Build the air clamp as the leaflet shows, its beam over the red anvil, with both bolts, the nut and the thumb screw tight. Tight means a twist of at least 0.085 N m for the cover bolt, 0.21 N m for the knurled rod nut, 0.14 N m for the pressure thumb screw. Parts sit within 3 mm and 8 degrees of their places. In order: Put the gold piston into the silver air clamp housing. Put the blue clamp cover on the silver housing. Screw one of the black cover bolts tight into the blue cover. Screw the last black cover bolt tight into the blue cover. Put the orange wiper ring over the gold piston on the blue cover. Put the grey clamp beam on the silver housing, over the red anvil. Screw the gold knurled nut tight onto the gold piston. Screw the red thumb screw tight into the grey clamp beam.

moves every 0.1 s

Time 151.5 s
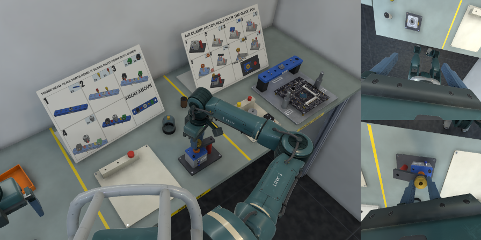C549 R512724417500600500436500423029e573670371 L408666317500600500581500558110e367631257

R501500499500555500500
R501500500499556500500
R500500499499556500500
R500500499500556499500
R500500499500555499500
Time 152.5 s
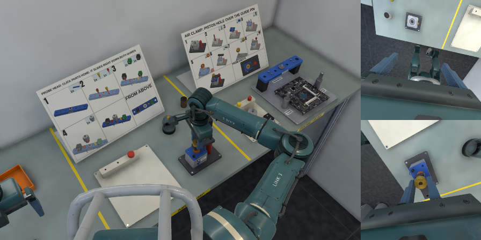C549 R512725417500600500466500594029e573670371 L408666317500600500581500558110e368631257

R500500500499543500500
R500500500499521500500
hold
hold
R500500500500500500515
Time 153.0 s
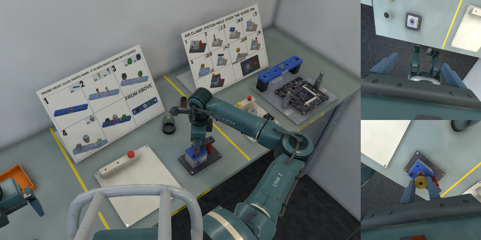C549 R512725417499600500505500600029e573670371 L408666317500600500581500558110e368631257

R500500500500500499511
hold
R500500500500500500500
R500500500500496500500
R500500500500477500500e501497500
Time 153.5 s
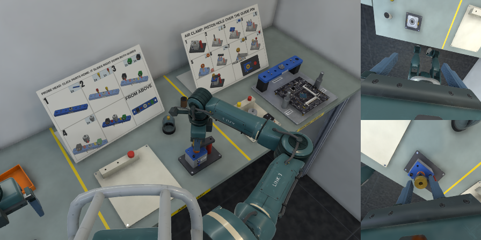C549 R512725417500600500503500600040e572670371 L408666317500600500581500558110e368631257

R500500500500456500500
R500500500500446500500
R500500500500444500500
R500500500500444500500
R500500500500445500500
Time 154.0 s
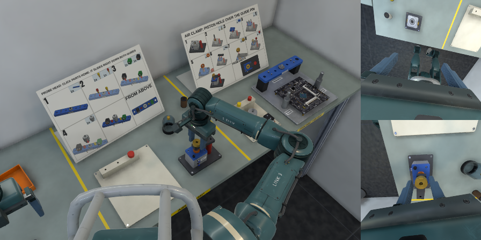C549 R512725417500600500420500560040e572670371 L408666317500600500581500558110e367631257

R500500500500445500500
R500500500500444500500e500497500 Le501500500
R500500500500444500500
R500499500500444501500
R500500500500445500500
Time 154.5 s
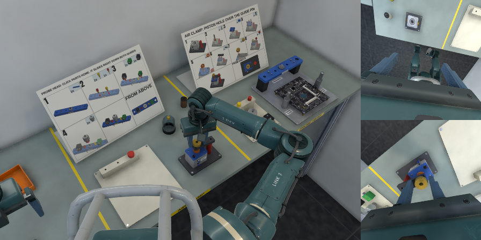C549 R512724417500600500408500460040e573669371 L408666317500600500581500558110e368631257

R500500500500445500500
R500500500500445500500
R500500500500444500500
R500500500500444500500e501498500
R500500500500445500500
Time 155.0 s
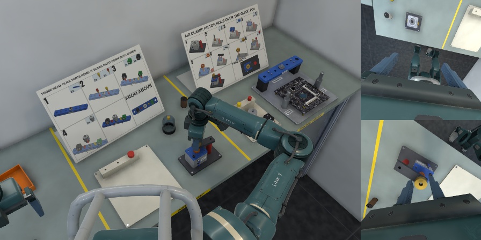C549 R512725417500600500490500401040e572669371 L408666317500600500581500558110e368631257

R500500500500445501500
R500501500500444500500
R500500500500444500500
R500500500500444500500
R500500500500445500500e501498500
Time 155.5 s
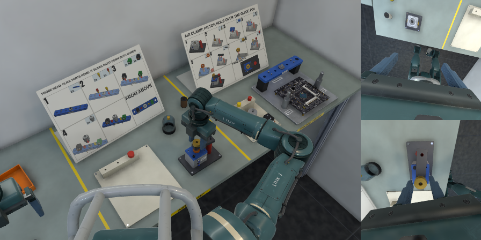C549 R512725417500600500581500442040e573670371 L408666317500600500581500558110e368631257

R500500500500445500500
R500499500500445500500
R500500500500444500500
R500500500500444500500
R500500500500449500500
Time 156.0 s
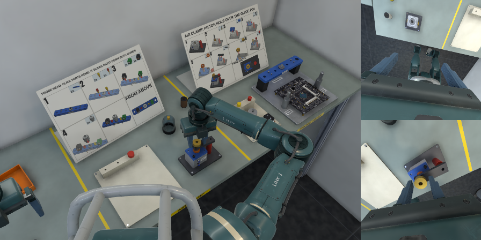C549 R512724417500600500591500542040e573670371 L408666317500600500581500558110e368631257

R500500500500468500500
hold
hold
R500500500500500500500
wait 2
R500500500500500500460
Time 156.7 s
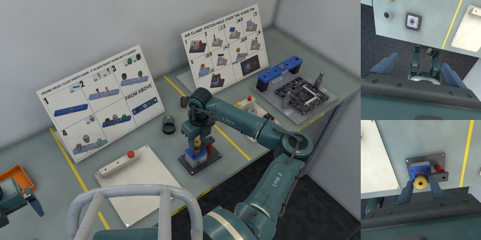C549 R512724417500600500575500566040e573670371 L408666317500600500581500558110e368631257

hold
hold
hold
R500500500500504500500
R500500500500524500500e501497500
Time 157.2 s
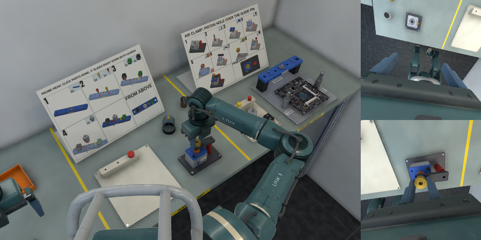C549 R512724417500600500580500560028e573670371 L408666317500600500581500558110e368631257

R500501500500544500500 Le500503501
R500501500500553500500
R500501500500556500500e501498501
R500501500500556500500
R501501501500556500500
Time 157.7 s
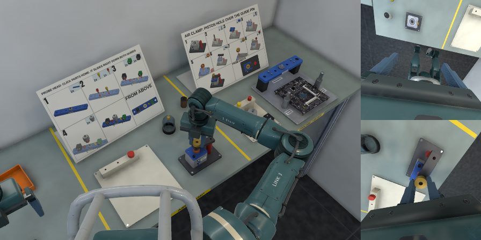C549 R512725416500600500593500464028e573669371 L408666317500600500581500558110e368632258

R501501501500555500500
R501501500500556500500
R501501500500556500500
R501501500500555500500
R501501500500555499500
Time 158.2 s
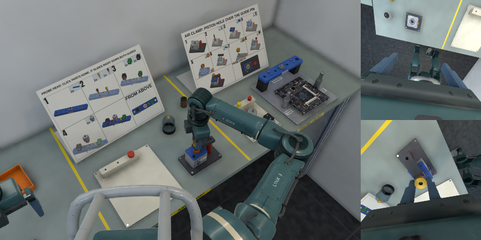C549 R512725417499600500515500401028e573670371 L408666317500600500581500558110e368632258

R501501500499556499500e500497501
R501501500499556500500
R501501500500555500500
R501501499500555499500
R501501500499556499500
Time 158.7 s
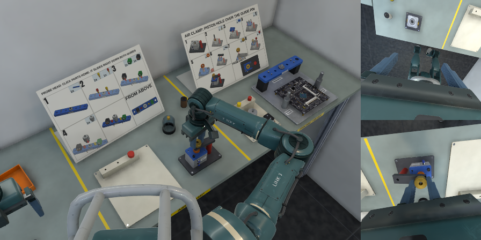C549 R512725417499600500422500438028e573669371 L408666317500600500581500558110e367631258

R501501500499556500500
R500501499500555500500
R500501499500555499500e500498501
R500501499499555500500
R500501499499556500500
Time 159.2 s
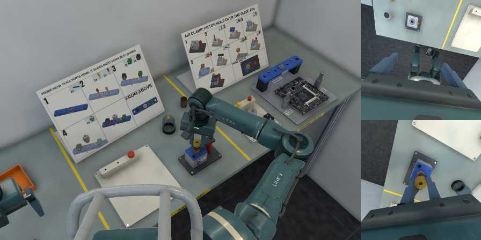C549 R512725417499600500407499537028e573669371 L408666317500600500581500558110e367631258

R500501499499556500500
R500501499499556500500
R500501500499556500500
R500501500499555500500e499497501 Le501500500
R500501500499552500500
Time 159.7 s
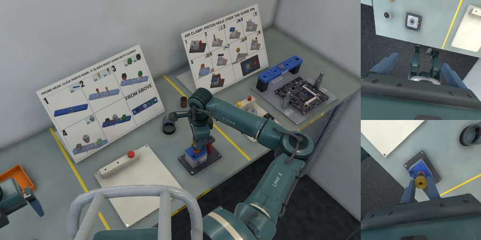C549 R512725417499600500486500599028e573669371 L408666317500600500581500558110e368631258

R500500500500532500500
R500500500500511500500
hold
hold
R500500500500500500515
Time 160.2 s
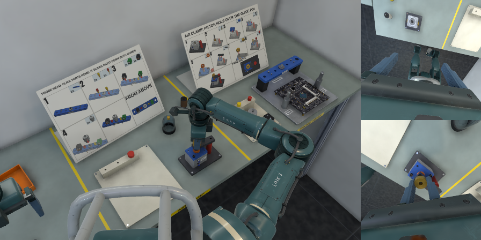C549 R512725417499600500505500600028e573669371 L408666317500600500581500558110e368631257

R500500500500500500512
hold
hold
R499500500500496500500
R500500500500476500500
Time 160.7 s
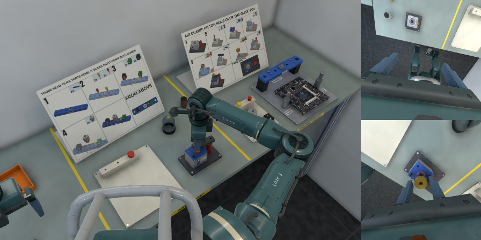C549 R512725417499600500498500600040e573669371 L408666317500600500581500558110e368631257

R500500500500456500500
R500500500500447500500
R500500500501445500500
R500500500501444500500
R500500500500444500500
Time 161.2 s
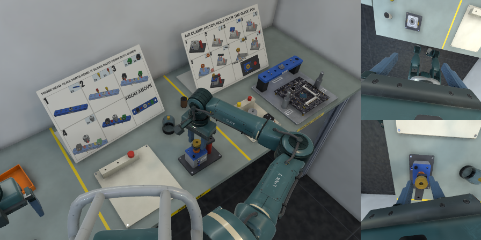C549 R512725417500600500414500551040e573670371 L408666317500600500581500558110e368632257

R500500500500444500500e500497501
R500500500501445500500
R500500500501445500500
R500500500500445500500
R500500500500444500500
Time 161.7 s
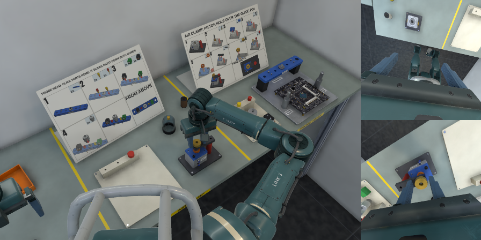C549 R512725417500600500413500451040e573669371 L408666317500600500581500558110e368631257

R500500500500444500500
R500500500500444500500
R500500500500445500500
R500500500500445500500e500498501
R500500500500444500500
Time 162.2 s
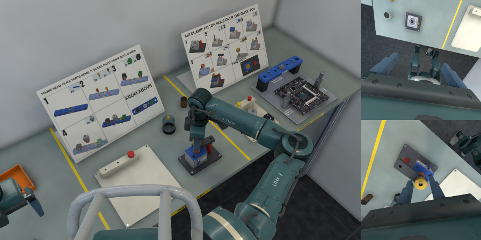C549 R512725417500600500500500400040e573669371 L408666317500600500581500558110e368631257

R500500500500444500500
R500501500500444500500
R500500500500445500500
R500499500500445500500
R500500500500444500500e501497500
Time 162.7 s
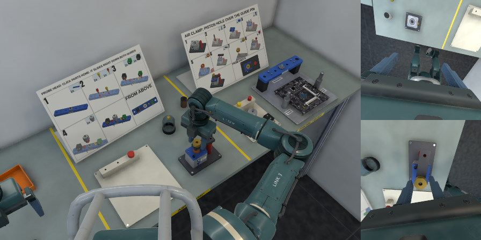C549 R512725417500600500587500451040e573670371 L408666317500600500581500558110e368631257

R500501500500445500500
R500500500500445500500
R500500500500444500500
R500500500500444500500
R500500500500449500500
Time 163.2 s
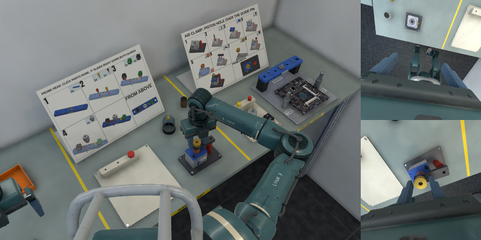C549 R512725417500600500586500550040e573669371 L408666317500600500581500558110e367631257

R500500500500468500500
R500500500500489500500
hold
hold
R500500500500500500460
hold
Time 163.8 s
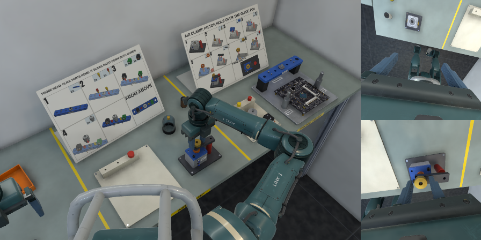C549 R512725417500600500575500566038e573670371 L408666317500600500581500558110e367631257

hold
hold
hold
hold
R500500500500513500500
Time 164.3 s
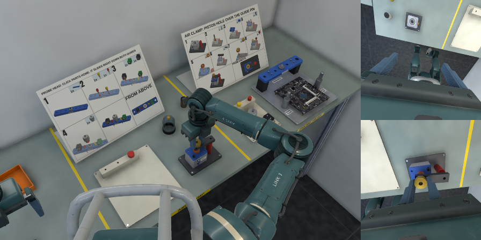C549 R512725417500600500577500564029e573670371 L408666317500600500581500558110e367631257

R500500500500535500500
R500500500500550500500e501497501
R500500500500554500500
R500500501500555500500
R500500501500556500500
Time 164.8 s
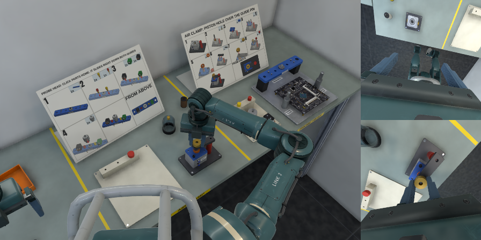C549 R512725417500600500597500475029e572669371 L408666317500600500581500558110e368631257

R501500500500555500500
R501500500500555500500
R501500500500555500500
R501500500500555499500e500498501
R501500500500556499500
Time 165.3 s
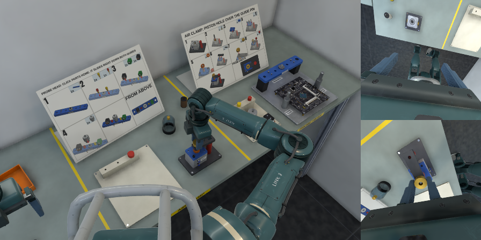C549 R512725417500600500527500404029e573669371 L408666317500600500581500558110e368631257

R501500500500556500500
R501500500500555500500
R501500500500555499500
R501500500500555499500
R501500500500555499500e500498501
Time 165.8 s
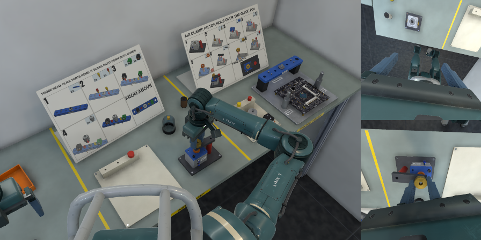C549 R512725417499600500430500429029e573670371 L408666317500600500581500558110e368631257

R501500499500555500500
R501500499500556500500
R500500499499556499500
R500500500499556499500
R500500501500556500500
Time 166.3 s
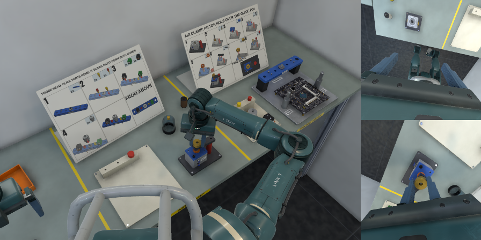C549 R512725417500600500403500524029e573670371 L408666317500600500581500558110e368631257

R500500501501557500500e501497500
R500500500500544499500
R500500500500522500500
hold
hold
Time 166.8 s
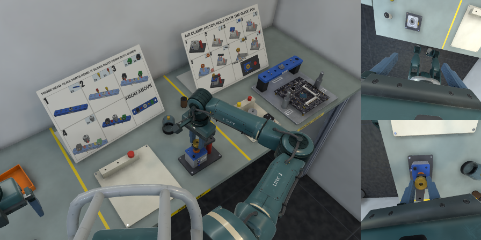C549 R512725417499600500426499568028e573669371 L408666317500600500581500558110e367631257

R501500500500494499500
R501500500500488499500
R500500500500491500500
hold
hold
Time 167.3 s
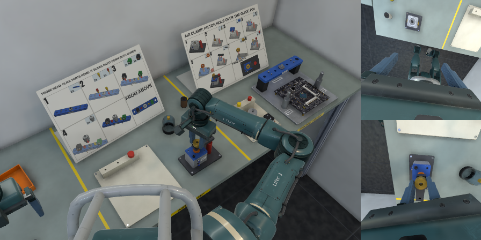C549 R512725417500600500419500559028e573669371 L408666317500600500581500558110e367631257

R500500500500500500514
R500500500500500500511
hold
R500499500
hold
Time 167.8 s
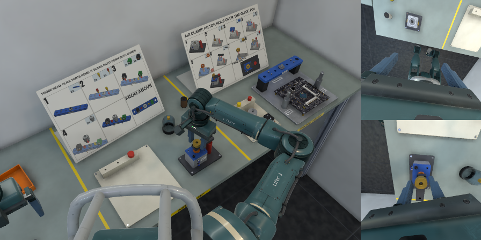C549 R512725417500600500419500559039e573669371 L408666317500600500581500558110e368631257

R500499500
R500497500500499500500
R500490500500497500500
R496485500500492500500
R480485500500478500500
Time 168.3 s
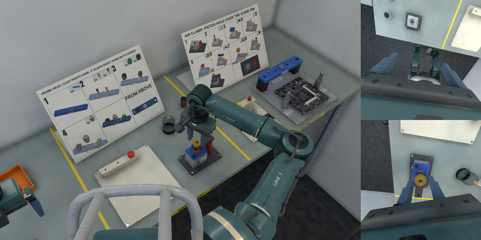C549 R511720417500600500414500550039e572669372 L408666317500600500581500558110e367631257

R462489500500465500500
R452494500500458500500e465496520 Le501500500
R450498500500456500500
R449501500500456500500
R449504500500455500500
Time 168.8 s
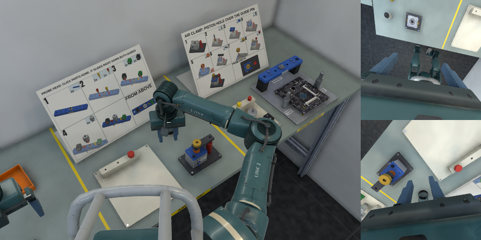C549 R484718416500600500404500472039e553668381 L408666317500600500581500558110e368631257

R449507500500455500500
R450509499500455501500
R452513499501455501500
R454517500501457501500
R462522500500461501500
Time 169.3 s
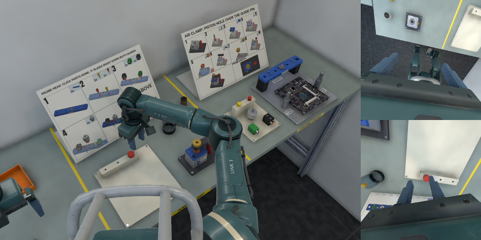C549 R458725416500600500456500410039e529670386 L408666317500600500581500558110e368631257

R473523500500467500500
R485520501501477500500
R494514500501485501500
R498507500500493501500
hold
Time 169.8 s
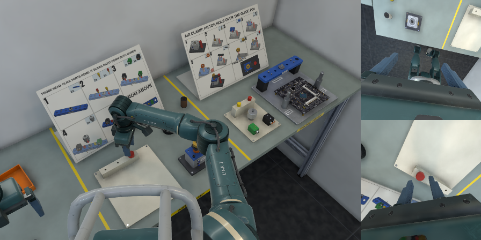C549 R452733416500600500487500401039e521674385 L408666317500600500581500558110e368631257

R500500500500500500500
hold
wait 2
R500507501
R500513502
R499517501
